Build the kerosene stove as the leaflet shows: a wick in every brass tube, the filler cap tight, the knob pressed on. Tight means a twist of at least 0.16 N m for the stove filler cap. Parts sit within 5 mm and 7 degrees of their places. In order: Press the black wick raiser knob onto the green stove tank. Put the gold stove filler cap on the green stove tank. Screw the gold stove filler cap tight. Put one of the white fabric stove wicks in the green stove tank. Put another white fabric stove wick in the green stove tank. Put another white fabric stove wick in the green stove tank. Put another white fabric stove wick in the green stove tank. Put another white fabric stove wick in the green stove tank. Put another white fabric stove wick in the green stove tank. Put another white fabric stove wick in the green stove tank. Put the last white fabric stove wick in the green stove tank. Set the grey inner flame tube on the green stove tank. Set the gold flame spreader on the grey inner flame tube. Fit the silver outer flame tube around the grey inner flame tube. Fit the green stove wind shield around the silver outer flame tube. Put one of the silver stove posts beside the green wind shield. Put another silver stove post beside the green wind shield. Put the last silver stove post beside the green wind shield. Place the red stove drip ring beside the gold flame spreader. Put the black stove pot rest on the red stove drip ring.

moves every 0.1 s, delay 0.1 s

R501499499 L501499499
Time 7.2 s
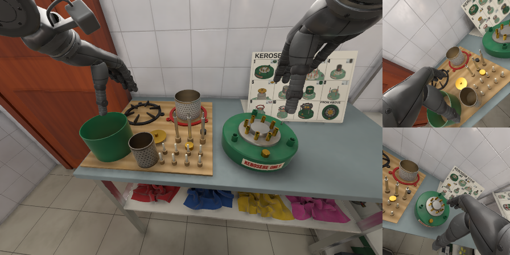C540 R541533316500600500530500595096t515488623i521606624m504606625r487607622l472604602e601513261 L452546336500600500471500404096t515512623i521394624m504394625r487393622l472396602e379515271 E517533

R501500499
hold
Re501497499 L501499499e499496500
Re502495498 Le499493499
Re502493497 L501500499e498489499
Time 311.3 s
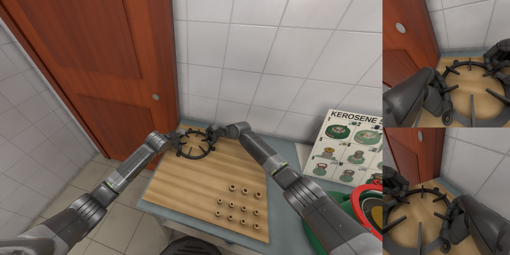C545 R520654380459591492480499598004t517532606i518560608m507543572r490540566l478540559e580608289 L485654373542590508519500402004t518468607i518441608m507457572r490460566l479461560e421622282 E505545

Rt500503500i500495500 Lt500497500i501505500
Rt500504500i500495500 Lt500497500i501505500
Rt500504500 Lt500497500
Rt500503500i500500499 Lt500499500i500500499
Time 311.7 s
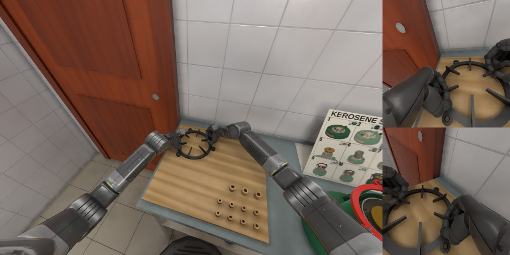C545 R520654380459591492480499598000t517536606i519554609m507543573r490540566l478540559e580608289 L485654373542590508519500402000t518464607i519447608m507457572r490460566l479461560e421622282 E505545

Rt500500499i500498498m500501501 Lt500499498i500502498
Rt501502498i501495497m500501500r500500498l501500499 Lt501497497i501505497m500500499r500500498l500500498
Rt501504497i502493497m500500497r500500497l501500497 Lt501495497i501507497m500500497r500500497l501500497
Rm500500497r500500497 Lm500500497r500500497
Rt500505498i501494497m500500497r500500497l500500497 Lt500494497m500500497r500500497l501499497
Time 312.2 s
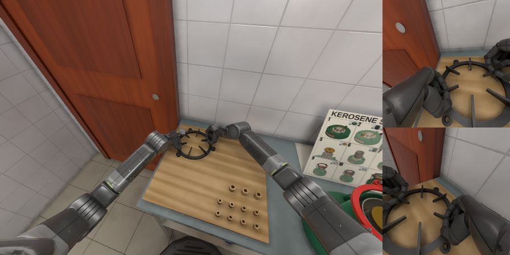C545 R520654379459591492480499598000t518536606i519553608m507544571r490540565l479540558e580608289 L485654372542590508519500402000t518464606i519448607m507457570r490460564l479461558e421622282 E505545

R500500497m500500497r500500497 L500500497i501506497m500500497r500500497
R500496498m500500497r500500497l500500498 L500497497m500500497r500500497l500500498
R501491498m500500497r500500497l500501498 L500491498t500495498m500500497r500500497l500500498
R501484499i500495497m500500497l500501498 L500484499t500496498m500500497l500500498
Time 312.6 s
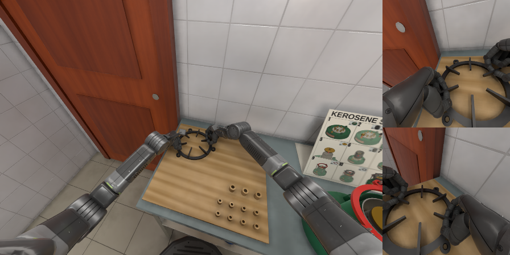C545 R520654379459591492480500598000t518536606i520552608m507544567r490540560l479540555e580608289 L485654372542590508519500402000t518464606i519447608m507456566r490460560l479460555e420622282 E505545

R501476499t501503499i500497498r500501497l500501498 L500475500t500498499i501504498m500499498r500499498l500499498
R501464499t500502499i500497499m500501499r500501499 L500464499i501503498m500499500e496491512
R502453499m500501501r499502500 L502453499r499498500e497488516
R507443499t500503498i500496498 L506444499t500496498i500504497r499498500e501486521
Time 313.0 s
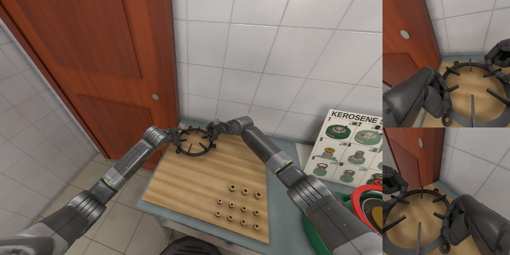C545 R520647379459591492481500598000t518536606i519552608m507544564r490541558l478541553e582606289 L485647372542590508519500402000t518464606i519448608m507456564r491459558l479459552e420621283 E505545

R512440498t501504498i501496497r500501499 L511440498r499499499l500499499e508485524
R519440498500499500500t501505498i501495497m500500499l500500499 L519440496500499500500t500495498i501505497m500500499r500499498e516485527
R525441499500498500500t500506497m500500498r500501498 L525442494500498500500i501506496e524484529
R531445499500496500500t500506497i501494497l500501499 L532446493500496500500t500494497e531483529
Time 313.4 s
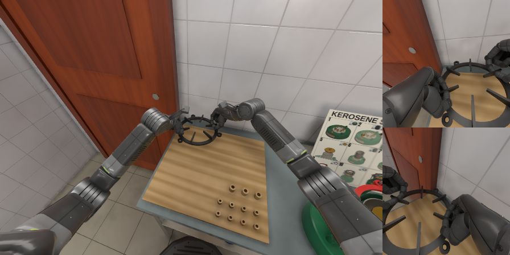C545 R524626378459591492480499598000t518536606i519552608m507545565r490542558l478541552e588600292 L488626371542590509520500402000t518464606i519448608m507455564r490458557l478458552e422615292 E505545

R535448498499495500500i501494496 L536449493500496501500t501493497i502507496e535479530
R538453498499495500500t501507497m500500499 L539452492500496500500m500499499e529470533
R539456498500496501500r500500499 L540456492500496500500e521462535
R532465498500497501500 L533465493500497500500e514462530
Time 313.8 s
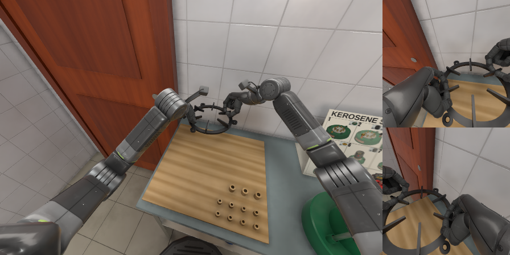C545 R538604378459591490475500597000t518536606i519552608m507545563r490543556l478542551e595590294 L503605369541590511526500403000t518464606i522448609m507455563r490457556l478458551e433608303 E505545

R523473498500497500500 L525474494e511469522
R512484498 L512485496e506482512
L504492498e503492505
Le501498501
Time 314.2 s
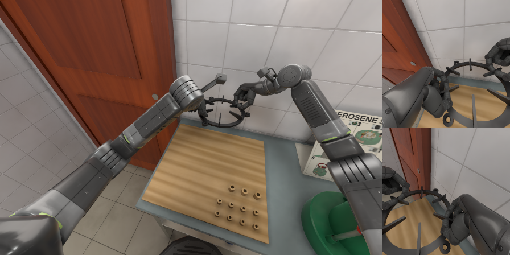C545 R546596378459591488472500596000t518536606i519552608m507545563r490543556l478542551e599585294 L511596367540591512528500404000t518464607i523448609m507454563r490457556l478458551e437596312 E505545

L499498499500500499500
hold
L499499498500500500500
hold
